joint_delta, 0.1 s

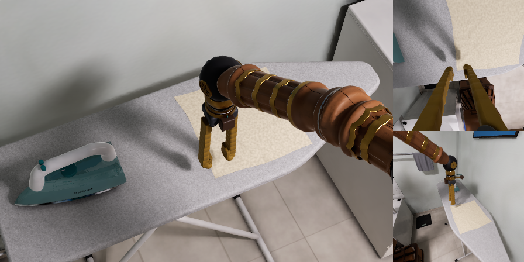R joints -13 22 104 1 54 14, 778 184 962, 0 1 -100, -1 -100 -1, 37. Camera 59 565 2385, 48 -22 -85, -41 -91 0

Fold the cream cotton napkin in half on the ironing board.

R500501503495494504500
